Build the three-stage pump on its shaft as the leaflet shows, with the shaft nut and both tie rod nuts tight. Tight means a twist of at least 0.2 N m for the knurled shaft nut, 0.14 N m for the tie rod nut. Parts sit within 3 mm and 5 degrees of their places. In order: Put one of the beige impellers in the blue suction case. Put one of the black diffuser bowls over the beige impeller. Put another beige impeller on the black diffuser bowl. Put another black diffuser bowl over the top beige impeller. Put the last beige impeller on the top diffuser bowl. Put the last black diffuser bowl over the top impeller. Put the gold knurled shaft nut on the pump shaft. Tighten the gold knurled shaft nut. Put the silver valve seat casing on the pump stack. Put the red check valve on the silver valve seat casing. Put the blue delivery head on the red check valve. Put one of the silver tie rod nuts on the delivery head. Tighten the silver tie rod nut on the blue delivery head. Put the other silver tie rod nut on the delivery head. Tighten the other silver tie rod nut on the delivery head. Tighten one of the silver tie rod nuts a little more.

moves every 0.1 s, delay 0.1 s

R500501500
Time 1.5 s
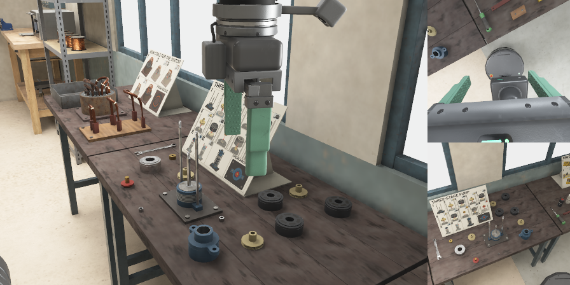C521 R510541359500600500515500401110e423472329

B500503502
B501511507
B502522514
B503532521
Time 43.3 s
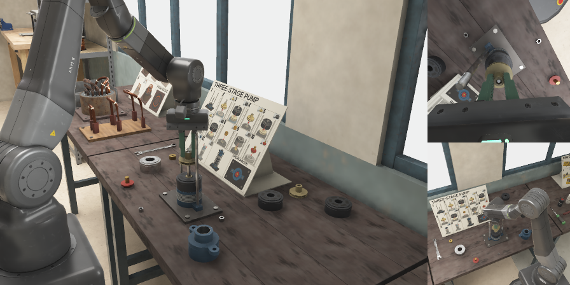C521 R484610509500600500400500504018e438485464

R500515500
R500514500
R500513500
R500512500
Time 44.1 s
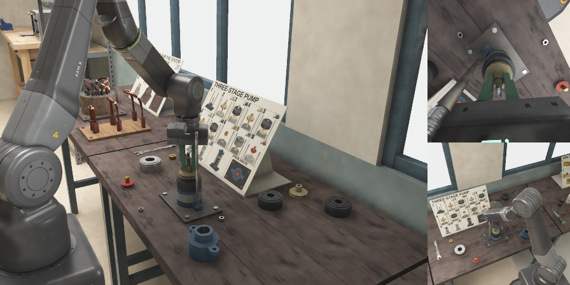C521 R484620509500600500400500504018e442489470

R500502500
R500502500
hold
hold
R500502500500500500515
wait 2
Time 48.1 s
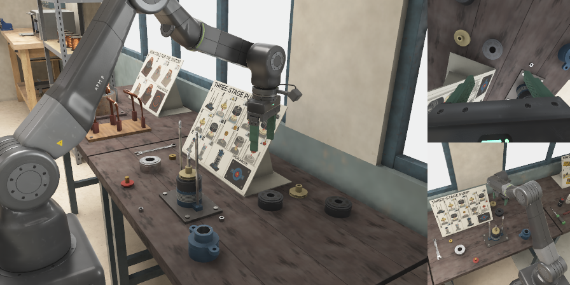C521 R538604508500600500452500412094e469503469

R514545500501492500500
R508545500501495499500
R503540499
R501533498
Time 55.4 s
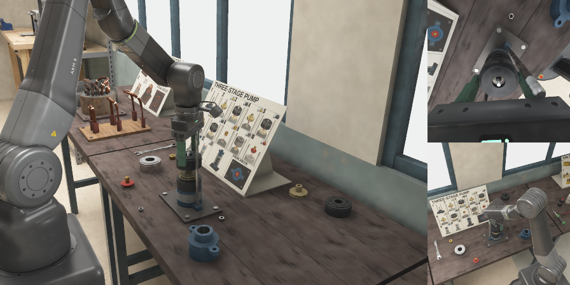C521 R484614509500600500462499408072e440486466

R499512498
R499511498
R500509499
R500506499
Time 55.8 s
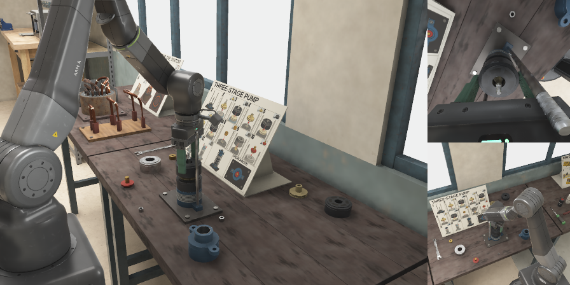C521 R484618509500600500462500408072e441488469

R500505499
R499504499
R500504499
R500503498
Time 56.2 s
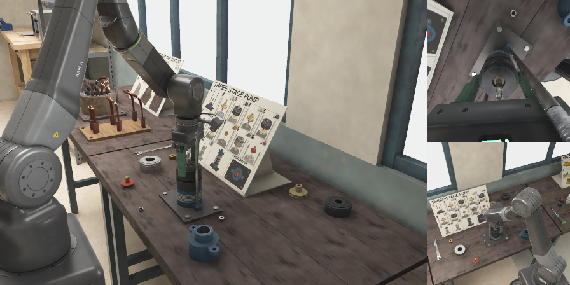C521 R484621509500600500462500408072e442489470

R500502498
hold
R500501499
hold
hold
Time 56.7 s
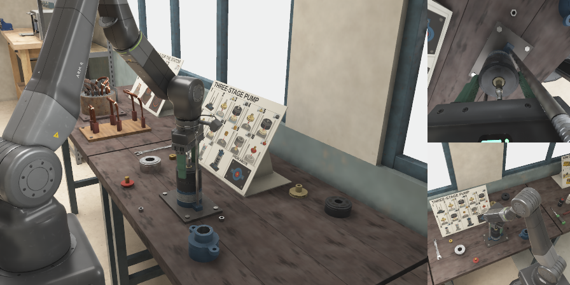C521 R484621509500600500462500408072e442489470

R500501499500500500514
hold
hold
hold
R500500498
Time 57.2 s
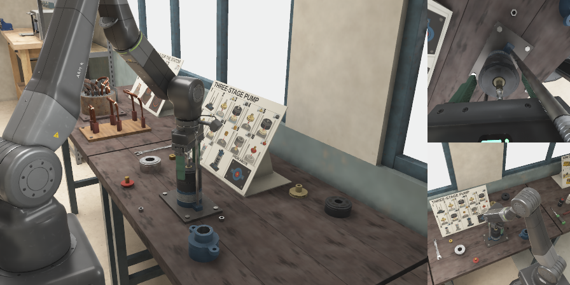C521 R484621509500600500462500408086e442489471

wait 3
R500492499
R500483499
R499473498
R499465498
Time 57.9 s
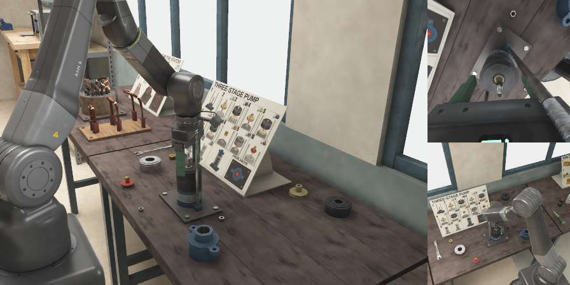C521 R484616509500600500462500408086e439486466

R500458499
R500454499
R500453499
R502454499500499500500
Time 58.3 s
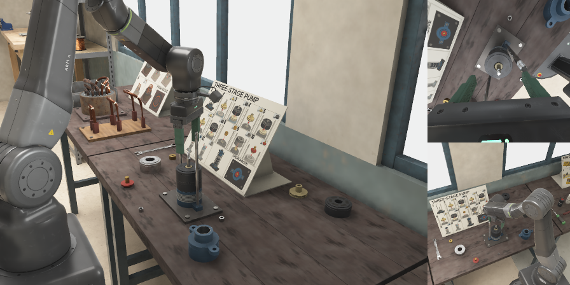C521 R484597509500600500462500408086e432480455

R507461499500495500500
R513471498500490499460
R518485499500486499460
R520497500499484499460
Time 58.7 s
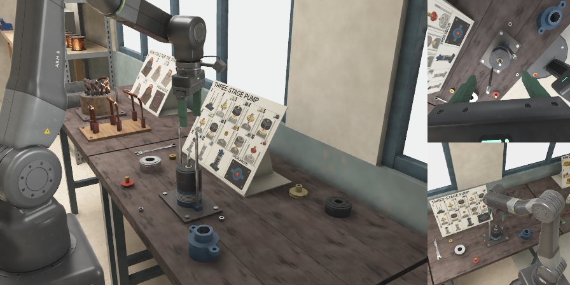C521 R488581509501600500472501404086e431478450

R522503500499483499500
R523503500500483498500
R522503499501483498475
R522502499501483498500
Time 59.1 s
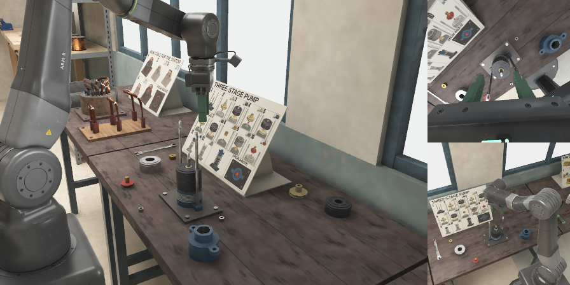C521 R497581510503600500498500400046e436480454

R522502499500483498500
R522503499500483498500
R521503499500483499500
R521503499500483499500
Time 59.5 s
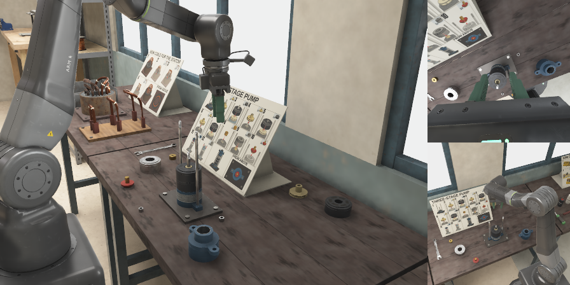C521 R507582510505600501525500403040e441482456

R521503500501483498500
R521502500501483498500
R522502499501483499500
R522503499501483499500
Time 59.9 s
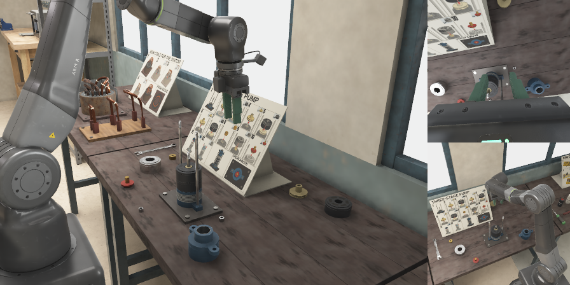C521 R517583510506600504549500413040e447485458

R522504499501483498500
R521504500501483498500
R521505500501483499500
R522505501501483499500
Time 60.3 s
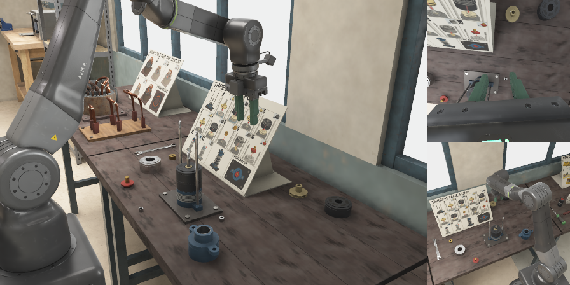C521 R527585511507600507571500429040e453489460

R522506501501483499500
R522507500502483499500
R522509501502483499500
R523511501502483499500
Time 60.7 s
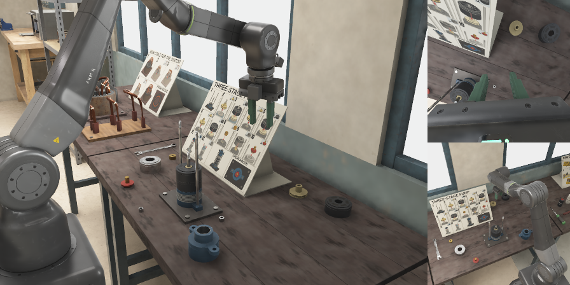C521 R537588512505599510587500451040e461494462

R523513503502483499500
R523515504501483499500
R523517505501483499500
R523519505502483500500
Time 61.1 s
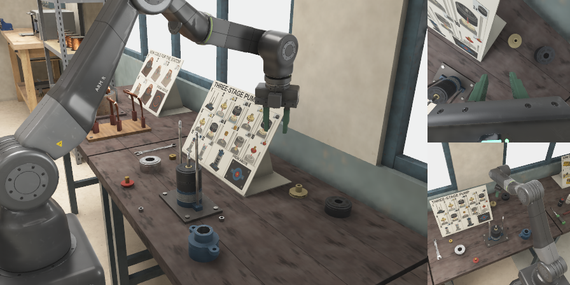C521 R547594514503599513597500475040e470502466

R524520505502484500500
R524522506502483499500
R524522507502483499500
R524523506502483500500
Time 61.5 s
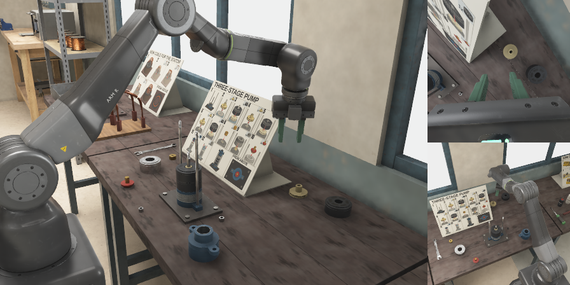C521 R558603517500599516600500502040e481515470

R523529507502484500500
R520535509502485500500
R512540510502490500500
R504543511501495500500
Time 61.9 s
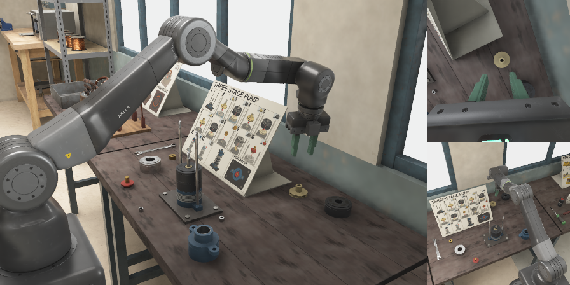C521 R568617521495598518597501525040e491531474

R498539510
R496532509
R497523506
R498517503
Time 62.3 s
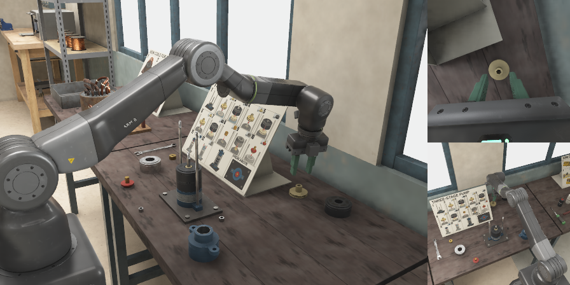C521 R567633526494598518596501528040e493540478

R499509501
hold
hold
R500500498
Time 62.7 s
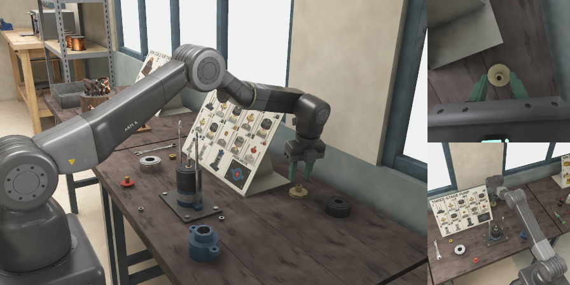C521 R567636527494598518596500528040e493541479

R500501498500500500493
R500505498
R500510499
R500514499
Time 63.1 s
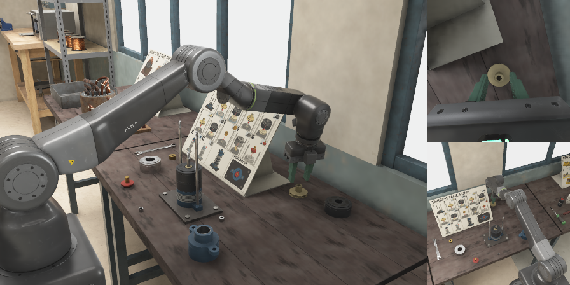C521 R567638527494598518596500528034e493543479

R500516499
R500514498
R500510498
hold
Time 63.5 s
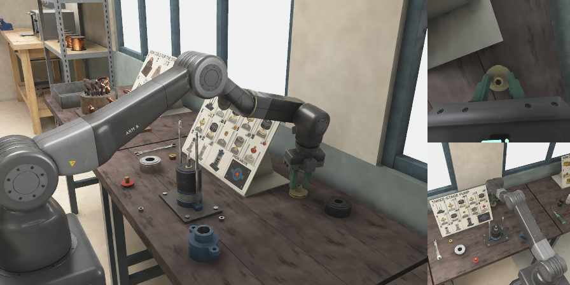C521 R567644526494598518596501528033e494546479

R499502499
R499500499500500500467
R500500499
hold
hold
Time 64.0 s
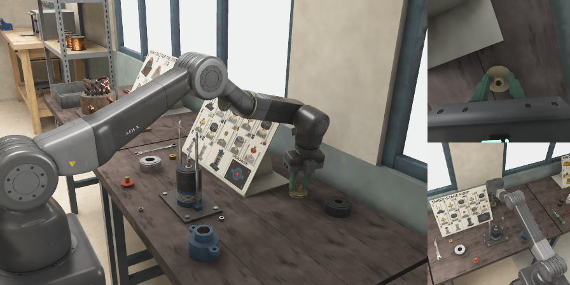C521 R567644527494598518596501528032e494546480

hold
hold
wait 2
R500493497
R500485496
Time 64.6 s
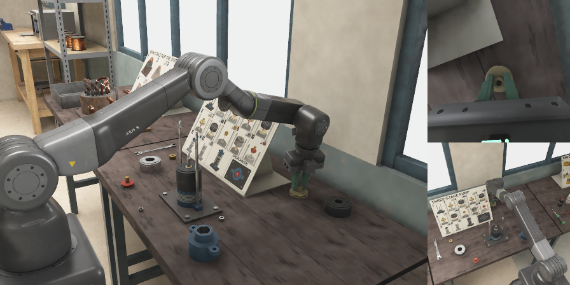C521 R567643526494598518596501528018e494546479

R501475494
R501468492
R501461491
R499458490
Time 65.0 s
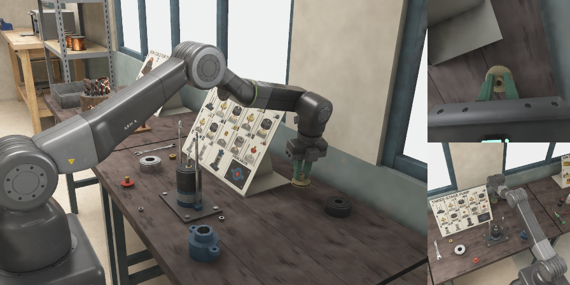C521 R568629523494598518596500528018e492537476

R493458490500498500500
R487459490500497500500
R481461491500496500500
R475465491500495500500
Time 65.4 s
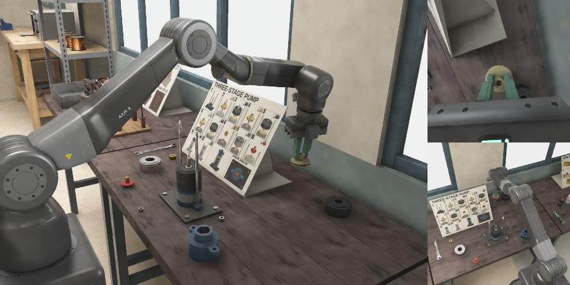C521 R562611520494598518595500531018e486522472

R469469491500495500500
R466471491500494501500
R466472491500493501500
R466473491500494501500
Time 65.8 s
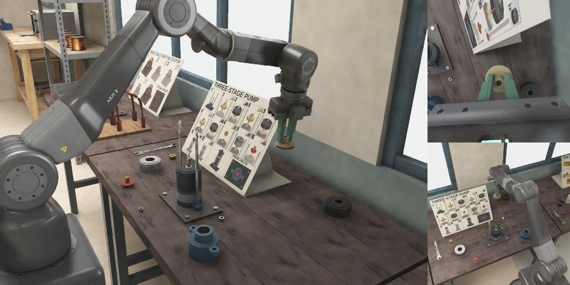C521 R548597516493598517592500540018e475506467

R466473491500494500500
R466472492500493500500
R466473492500493501500
R465475492500494501500
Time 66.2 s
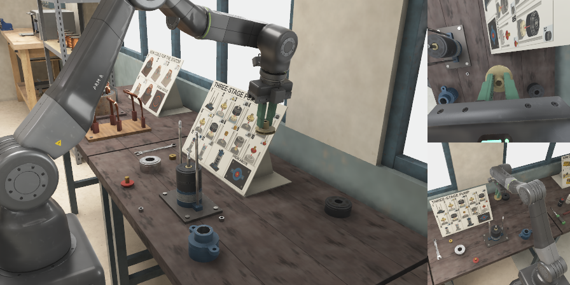C521 R533585513491598517587500549018e462494461

R462478492500494500500
R460481493500493500500
R458486495500493501500
R457490496500493501500
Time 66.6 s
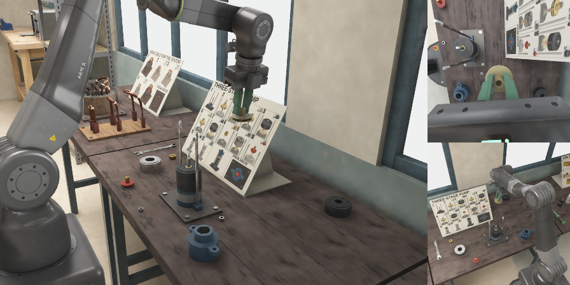C521 R515577511489598516582500557018e449485455

R456494497500493500500
R456497497500493500500
R456499497500493501500
R457502497500493501500
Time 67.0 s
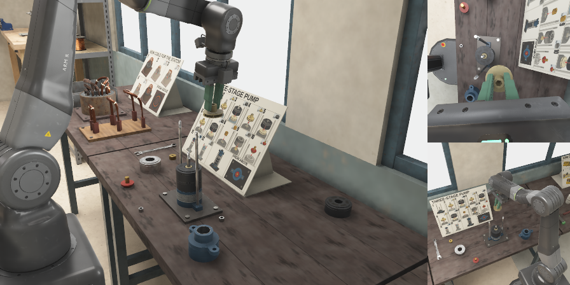C521 R495575510487598514575500566018e436479449

R464512498500494500500
R472524498500496500500
R485536499
R496542499
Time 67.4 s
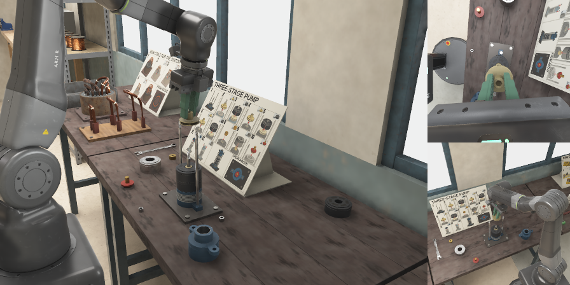C521 R483585510487598513571500570018e432478449

R501538499
R501531499
R500524499
R499516499
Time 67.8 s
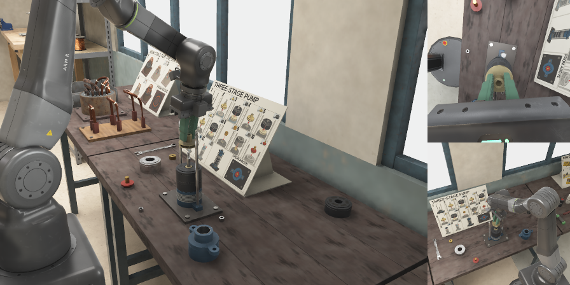C521 R483599510486598513571500570018e437481455

R499508498
hold
hold
hold
R500502499500499500500
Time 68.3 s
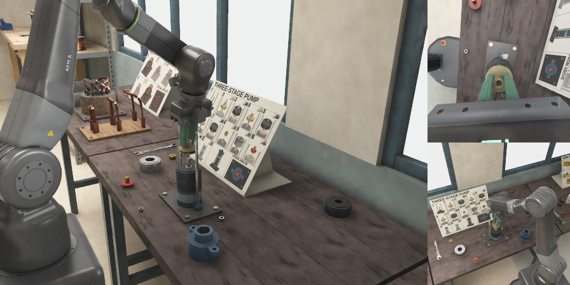C521 R483601510487598513571500570018e438481456

R500504499
R500506498
R500506498
R500507498
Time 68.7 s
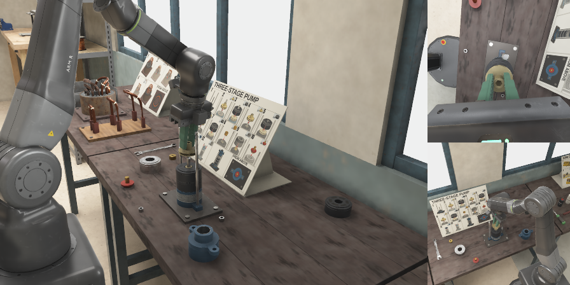C521 R483603510486598513570500571018e439482457

R500507499
R500507499
R500507499
R500507498
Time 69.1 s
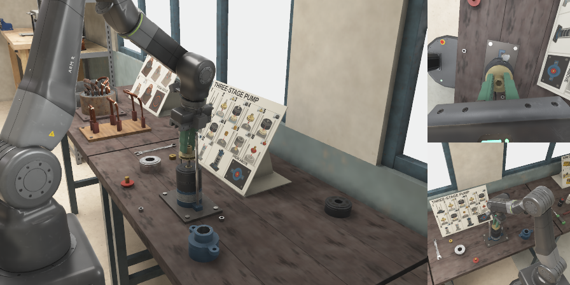C521 R483606510486598513570500571018e440483459

R500507498
R500508499
R500508499
R500508499
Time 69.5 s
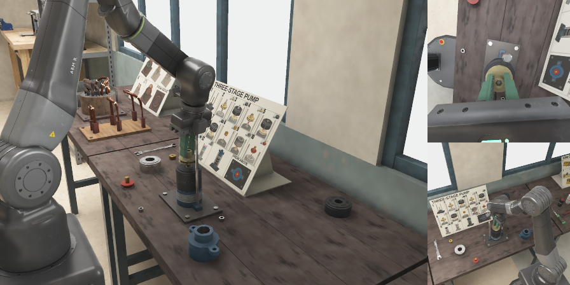C521 R483609510486598513570500571018e441484461

R500508499
R500507499
R500506499
R500505499
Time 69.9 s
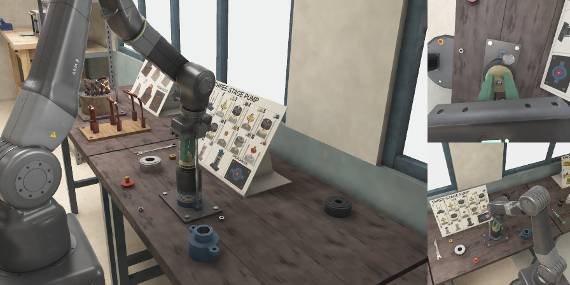C521 R483612510486598513570500571018e443485462

R500504499
R500503499
hold
hold
R500502499500500500515
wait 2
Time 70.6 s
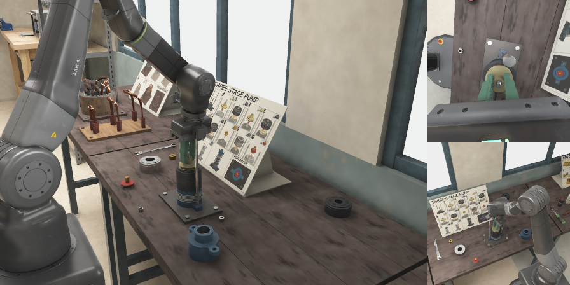C521 R483613510486598513570501571018e443486463

hold
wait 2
R500500498
hold
hold
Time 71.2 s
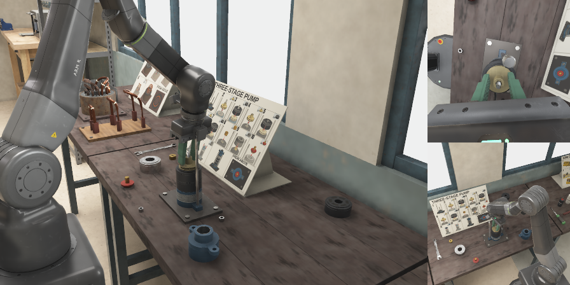C521 R483613510486598513570500571033e443486463

R500492498
R500483498
R500472499
R500465499
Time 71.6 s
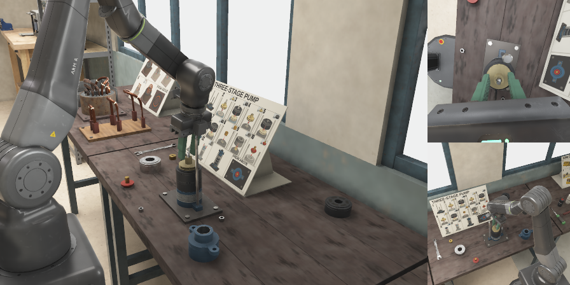C521 R483606510486598513570500571033e440483459

R500459498
R501455498
R502454498
R506457497500502500500
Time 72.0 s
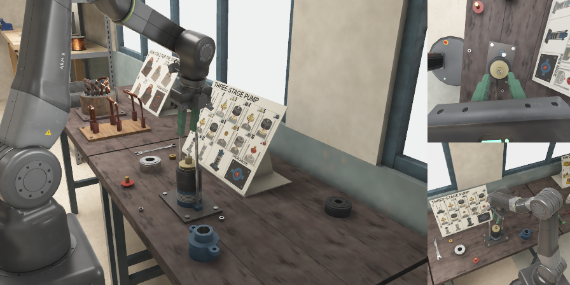C521 R483586510487598513570500571033e433478450

R522476492499508499500
R538496488498512498500
R546508487497514498500
R547511486496515498500
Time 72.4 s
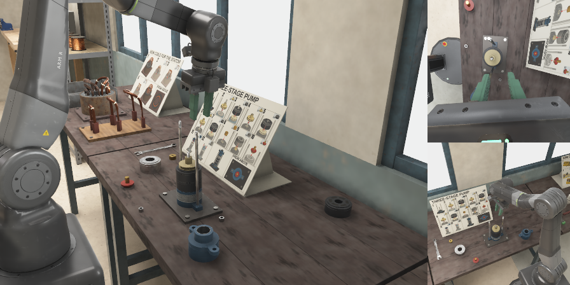C521 R497581506491599512581500559033e437479449

R547511486496516498500
R546511486497516497540
R545511485497515497540
R544511485496515498540
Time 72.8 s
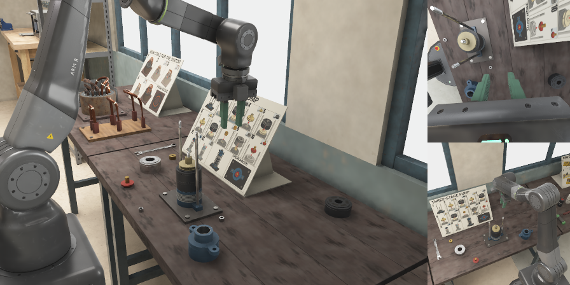C521 R518586500496600508593500538033e449484453

R544511485496515498540
R544512486497514498540
R544514489497513499540
R544517492497512499540
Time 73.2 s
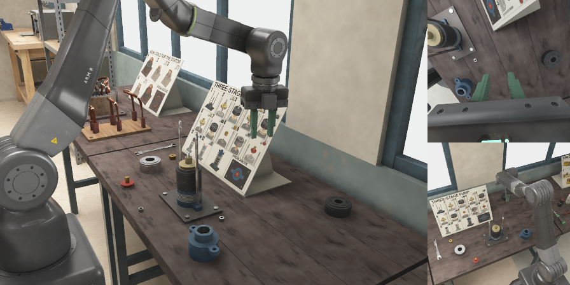C521 R538591495499600503599500516033e463493457

R543520494498510499540
R541523497499509499540
R540526499499508500521
R538528502499506500500
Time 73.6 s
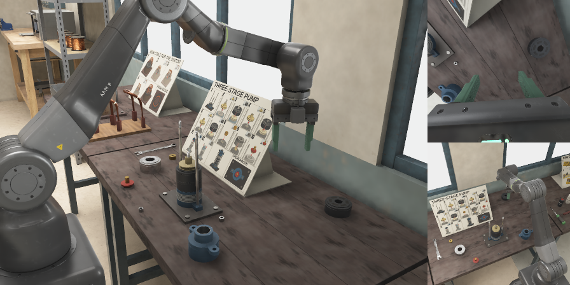C521 R557601494499600500600501502073e478506462

R537529504500505499500
R537529505500505499500
R537530505500504499500
R537530504500504499500
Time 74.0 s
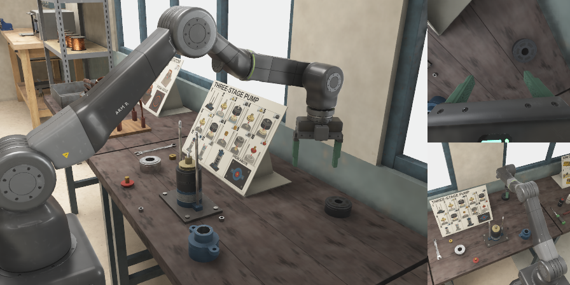C521 R574614496500600499600500495094e492525466

R536530504501504500500
R533532505501504500500
R524532505
R515529504
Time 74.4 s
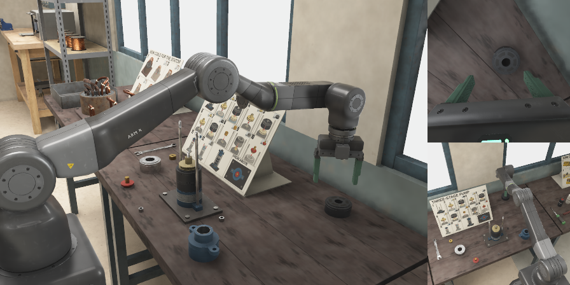C521 R587628499499600500599501489094e502550469

R509522502
R506517500
R503509500
R501503499
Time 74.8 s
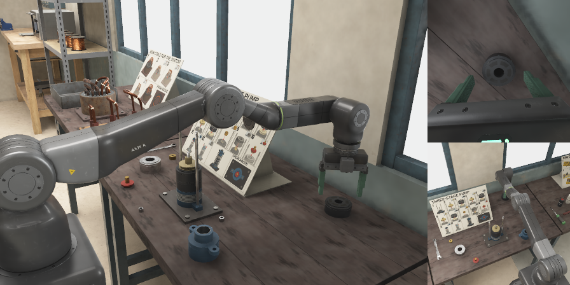C521 R590635500499600500599501489094e504561470

R500500499
hold
R500501499500500500492
R500505499
R500510498
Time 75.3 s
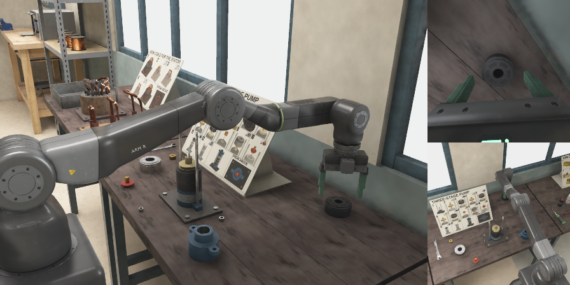C521 R591635500500600500599500489094e505562470

R499515498
R499518499
R499516499
R500511499
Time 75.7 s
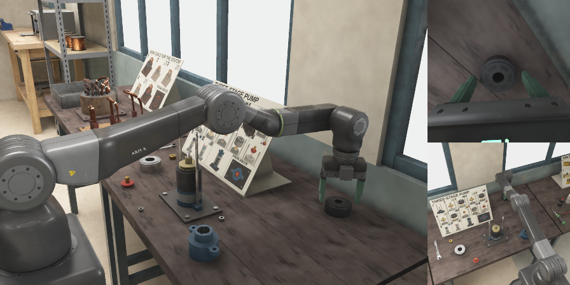C521 R590642500499600500599501489086e505565471

hold
R499502498
R499500499500500500460
R500500499500500500460
